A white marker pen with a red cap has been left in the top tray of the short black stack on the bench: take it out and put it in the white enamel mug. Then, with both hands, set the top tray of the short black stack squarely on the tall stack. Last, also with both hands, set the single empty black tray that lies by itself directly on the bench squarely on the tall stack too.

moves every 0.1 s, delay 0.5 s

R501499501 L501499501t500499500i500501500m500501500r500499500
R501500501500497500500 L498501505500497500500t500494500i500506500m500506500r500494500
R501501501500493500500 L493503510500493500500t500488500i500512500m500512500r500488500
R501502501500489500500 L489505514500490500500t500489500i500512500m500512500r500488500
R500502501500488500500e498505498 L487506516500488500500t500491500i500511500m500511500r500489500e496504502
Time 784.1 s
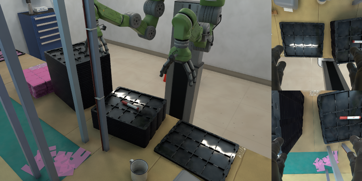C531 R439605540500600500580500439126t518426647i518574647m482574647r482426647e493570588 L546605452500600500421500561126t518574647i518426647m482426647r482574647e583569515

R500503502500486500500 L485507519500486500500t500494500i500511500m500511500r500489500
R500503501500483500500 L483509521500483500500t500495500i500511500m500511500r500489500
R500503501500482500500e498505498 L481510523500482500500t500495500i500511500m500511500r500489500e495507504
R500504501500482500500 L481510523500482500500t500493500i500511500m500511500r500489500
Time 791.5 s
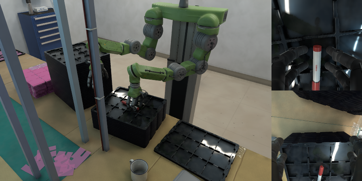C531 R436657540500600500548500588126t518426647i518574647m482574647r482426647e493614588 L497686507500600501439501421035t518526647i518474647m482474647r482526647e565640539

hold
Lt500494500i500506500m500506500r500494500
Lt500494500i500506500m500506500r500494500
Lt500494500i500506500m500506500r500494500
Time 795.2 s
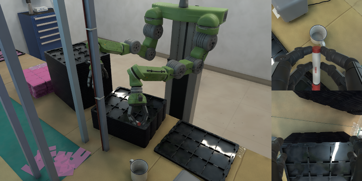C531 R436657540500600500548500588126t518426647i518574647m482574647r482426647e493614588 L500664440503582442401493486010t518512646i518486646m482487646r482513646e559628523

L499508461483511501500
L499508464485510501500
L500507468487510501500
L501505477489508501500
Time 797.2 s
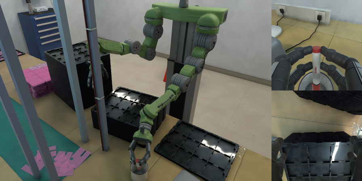C531 R436657539500600500548500588126t518426647i518574647m482574647r482426647e493614588 L499686400476540412404500526010t518512646i518486646m482487646r482513646e566645512

Lt500501500i500500501m500500501r500500501
Lt500501500i500499500m500499500r500501500
Lt500501500i500499500m500499500r500501500
Lt500501499i500498499m500499499r500501499
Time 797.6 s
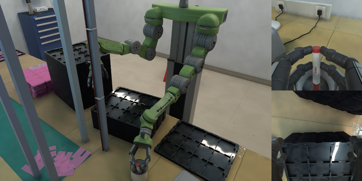C531 R436657540500600500548500588126t518426647i518574647m482574647r482426647e493614588 L500695402476540412404500527010t518512646i518486646m482487646r482513646e566648513

Lt500505499i500495499m500495499r500505499
Lt500510499i500491499m500491499r500510499
Lt500508500i500493500m500492500r500508500
Li500496500m500495500
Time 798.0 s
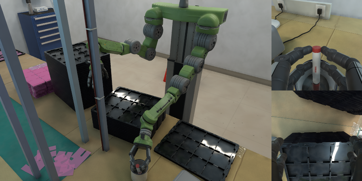C531 R436657540500600500548500588126t518426647i518574647m482574647r482426647e493614588 L500696403476540412404500527015t518514647i518484647m482484647r482515647e566648513

Lm500499500
hold
hold
hold
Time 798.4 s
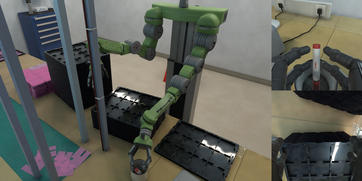C531 R436657540500600500548500588126t518426647i518574647m482574647r482426647e493614588 L500696403476540412404500527028t518522646i518478646m482479646r482521646e566648513

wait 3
R501498501 L501496501
R501493501 L501492501
R501487501e499488498 L502486502e499488499
R501481501e499480499 L502481502e498478498
R502475501e499476498 L502474501500500500500e498474498
R502471501e498474498 L502471502e499476499
R501472501e498475498 L502472502e499476499
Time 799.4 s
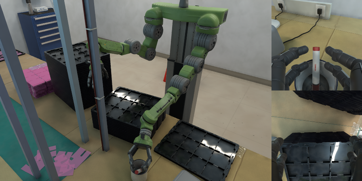C531 R436657540500600500548500588126t518426647i518574647m482574647r482426647e493614588 L500696403476540412404500527032t518524646i518476646m482476646r482524646e566648513

R501474500e498476498 L501473501e499475498
R501477501e498478498 L502477501e498475498
R501476501e499477498 L501476501e499475498
R501477501e499478499 L502477501e499476498
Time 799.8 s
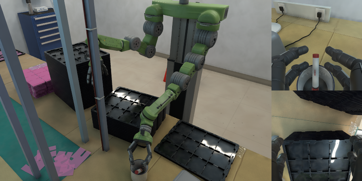C531 R436649540500600500548500588126t518426647i518574647m482574647r482426647e493606588 L500688402476540412404500527032t518524646i518476646m482476646r482524646e566641513

R501478501e499478498 L502477501e498476498
R502478501e499479498 L502478502e498476498
R502477501e499478498 L501476502e498476498
R501477501e498478498 L501476501e498476498
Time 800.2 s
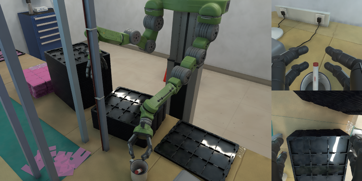C531 R436638540500600500548500588126t518426647i518574647m482574647r482426647e493596588 L500677403476540412404500526032t518524646i518476646m482476646r482524646e566631513

R501478501e498479498 L502477501e498477498
R501480501e499480498 L502480501e498477498
R501485500e499484498 L502484501e497477497
R502492500e499491498 L502491501e497484497
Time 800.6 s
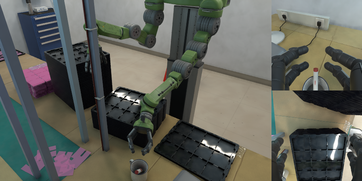C531 R436629540500600500548500588126t518426647i518574647m482574647r482426647e493586588 L500668403476541412404500526032t518524646i518476646m482476646r482524646e566622513

R502497501 Le498493498
hold
hold
hold
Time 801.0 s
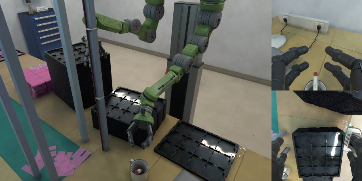C531 R436620540500600500548500588126t518426647i518574647m482574647r482426647e493577588 L500659403476541412404500526032t518524646i518476646m482476646r482524646e566613513

hold
R503503501 L498496504498502501500
R504507502 L494494507495505502500
R505511503e501515500 L491492512493509503500
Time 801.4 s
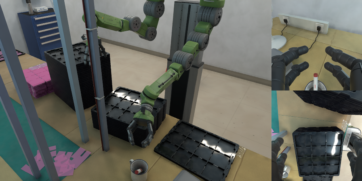C531 R436618540500600500548500588126t518426647i518574647m482574647r482426647e493575589 L500657403476541412404500527032t518524646i518476646m482476646r482524646e566609513

R506514503e501522500 L489491516492511504500e506510506
R508519503e503524500 L486490521490513504500e513519515
R509522503e501512500 L485489526490515504500e515525517
R510526504e506522503 L486492531491516504500e509518510
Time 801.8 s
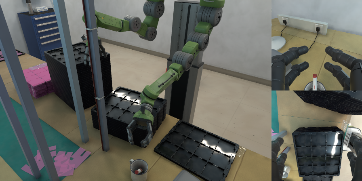C531 R436619540500600500548500588126t518426647i518574647m482574647r482426647e493575589 L499656403474539412404500528032t518524646i518476646m482476646r482524646e566610513

R511525504 L486489533491517504500e515514517
R512528505 L488494538492518503500e517516518
R512528504 L489494541492518502500
R513526504 L490493543493518501500
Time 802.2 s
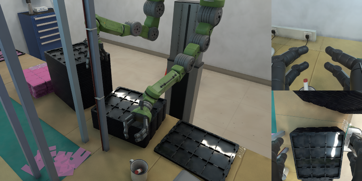C531 R439626541500600500548500588126t518426647i518574647m482574647r482426647e495583589 L493653410457526413410500544032t518524646i518476646m482476646r482524646e570616518

R514527506 L492498546495519500500
R515525506 L494499549495519499500
R516524506 L496501551496519498500
R518524506 L499504552497519497500
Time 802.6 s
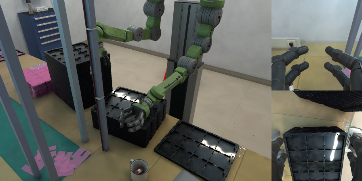C531 R443638542500600500548500588126t518426647i518574647m482574647r482426647e499593592 L485649425436514424424502565032t518524646i518476646m482476646r482524646e577623527

R518523507 L501506552498519496500
R519522507 L504508552499518495500
R520522507 L506509552499518494500
R521521508 L509510552499517493500
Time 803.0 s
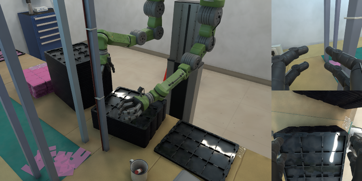C531 R448649544500600500548500588126t518426647i518574647m482574647r482426647e503601595 L481648446419510443443509582032t518524646i518476646m482476646r482524646e584620534

R522520508 L512511551500517492500
R522519508 L516513550500516490500
R522518508 L519514548501515489500
R520516508 L521514546501515488500e517495517
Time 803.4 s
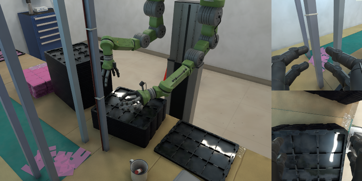C531 R456659546500600500548500588126t518426647i518574647m482574647r482426647e510608600 L482651468407514465467514593032t518524646i518476646m482476646r482524646e590617541

R518514507e512505511 L524515545501515487500e518502518
R515511505 L527515543501513487500e519505519
R513509504e504501504 L530515541501512486500e519506519
R510508504e506503506 L533515537501512484500
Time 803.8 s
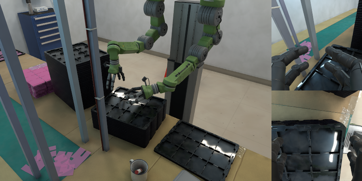C531 R465668549500600500548500588126t518426647i518574647m482574647r482426647e517613605 L487657490405527486491517598032t518524646i518476646m482476646r482524646e598613549

R507505504 L535513534501511484500
L536512531500509483500
L538512528500509482500
L540509524500508482500
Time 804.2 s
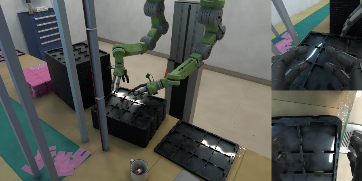C531 R472674552500600500548500588126t518426647i518574647m482574647r482426647e522616610 L498663509410544505513516598032t518524646i518476646m482476646r482524646e606612557

L541507521500507482500
L539505517499505483500
L535504513499504485500
L527502509499503489500
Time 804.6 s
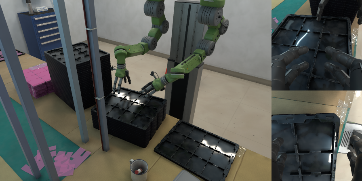C531 R474676553500600500548500588126t518426647i518574647m482574647r482426647e524617612 L513669524425564517530511595032t518524646i518476646m482476646r482524646e613609564

L519501506499502492500
L511501503500501495500
hold
hold
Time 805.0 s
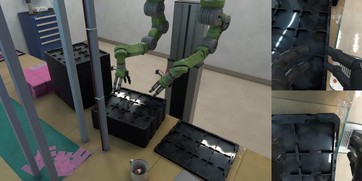C531 R474676553500600500548500588126t518426647i518574647m482574647r482426647e524617612 L530673532444580521540503592032t518524646i518476646m482476646r482524646e619608570

hold
hold
hold
R500500500 L499500501
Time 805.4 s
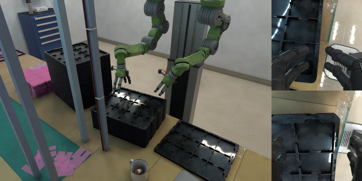C531 R474676553500600500548500588126t518426647i518574647m482574647r482426647e524617612 L537673533453586522542500591032t518524646i518476646m482476646r482524646e622611573

hold
hold
hold
R500507501e500499500 L501508500e500510500
R500515501 L500516500
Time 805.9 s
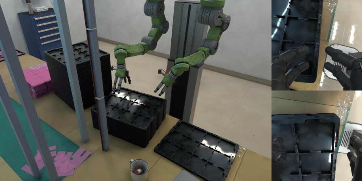C531 R474676553500600500548500588126t518426647i518574647m482574647r482426647e524617612 L537673533453586522542500591032t518524646i518476646m482476646r482524646e622611573

R500519501 L500519500
R500519501 L500519500
R500516501 L500516500
R500511501 L501512501
R501505501
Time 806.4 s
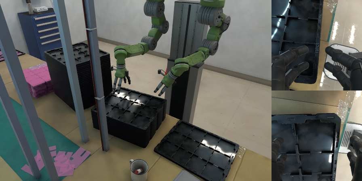C531 R474677553500600500548500588126t518426647i518574647m482574647r482426647e524617612 L537675533453586522542500591032t518524646i518476646m482476646r482524646e622613572

hold
L501500501
Rt500503500i500497500m500497500r500503500 Lt500499500i500502500m500502500r500498500
Rt500508500i500492500m500492500r500508500 Lt500497500i500505500m500504500r500496500
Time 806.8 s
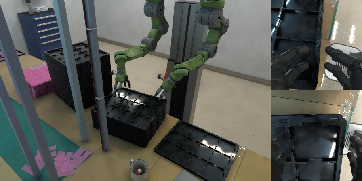C531 R474685553500600500548500588126t518426647i518574647m482574647r482426647e523619612 L537683533453586522542500591032t518524646i518476646m482476646r482524646e621616572

Rt500512500i500488500m500488500r500512500 Lr500496500
Rt500510500i500489500m500489500r500511500 Lt500497500i500505500m500504500r500496500
Rt500506502i500492502m500492502r500508502 Lt500497500i500505500m500504500r500496500
R500499500t500516505i500471505m500471505r500528505 Lt500497500i500505500m500504500r500496500
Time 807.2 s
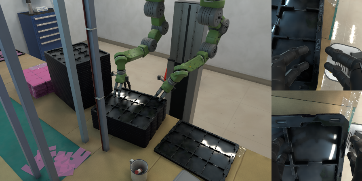C531 R474687553500600500548500588126t518426647i518574647m482574647r482426647e524620612 L537684533453586522542500591032t518524646i518476646m482476646r482524646e621617572

Rt500531504i500450501m500450501r500549501 Lt500497500i500505500m500504500r500496500
Rt500536502i500445498m500444498r500556498 Lt500497501i500505500m500504500r500496500
Rm500446498 Lt500497501i500505500m500504500r500496500
Lt500496500i500505500m500504500r500496500
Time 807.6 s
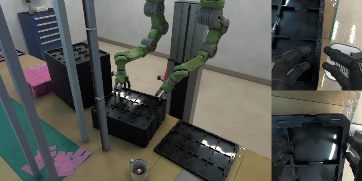C531 R474687553500600500548500588118t518434646i518567646m482567646r482433646e524620612 L537684533453586522542500591023t518520646i518481646m482480646r482520646e621617572

Lt500495500i500505500m500504500r500496500
Lt500495500i500505500m500504500r500501500
Lt500495500i500505500m500499500r500501500
Lt500495500i500504500
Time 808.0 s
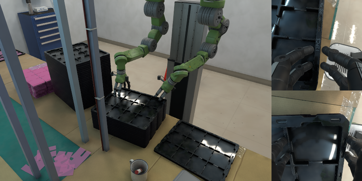C531 R474687553500600500548500588115t518434648i518565647m482565647r482434647e524620612 L537684533453586522542500591014t518517646i518487646m482484646r482515646e621617572

Lt500495500i500503500
Lt500497500i500501500m500501500r500499500
Lt500493496i500512494m500511496r500488495
Lt500498498i500506497m500505499r500494498
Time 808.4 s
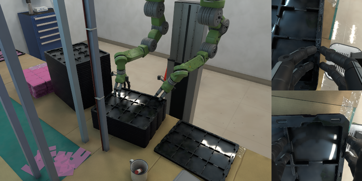C531 R474687553500600500548500588115t518434648i518565647m482565647r482434647e524620612 L537684533453586522542500591002t518511647i518492647m482487647r482514647e621617572

Lt500497498i500507497m500506498r500494498
Li500506498
Lt500496499
R501498501 L501498501t500497499
R501492501 L500491500
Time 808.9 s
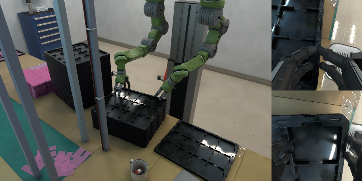C531 R474687553500600500548500588115t518434648i518565647m482565647r482434647e524620612 L537684533453586522542500591000t518507646i518495646m482487646r482513646e621617572

R500482500 L500482500e502501502
R499469499498501501500 L499471499498500501500e503504502
R497460498497501502500 L497462497496501502500i500505497e502505501
R495451495495501503500 L494455494495501503500e500506499
R493447493493501504500e499491500 L492452492494501504500
R492445493492502504500e498496498 L491450490493501504500t500497498i500505498
R492445493492502504500e495497495 L490450490493501504500
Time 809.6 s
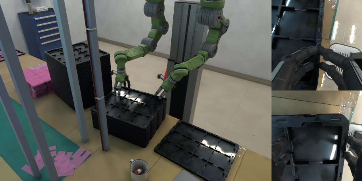C531 R474683553500600500548500588115t518434648i518565647m482565647r482434647e524619612 L537681533453586522542500591000t518508647i518495647m482487646r482513646e622616572

R491446492493501504500e493494493 L490450490493502504500
R490446493493501504500e490492491 L489450491493502505500t500498499i500504498
R487446496493502504500 L485451493493502505500
R482449501493502504500e487488491 L481453497494502505500
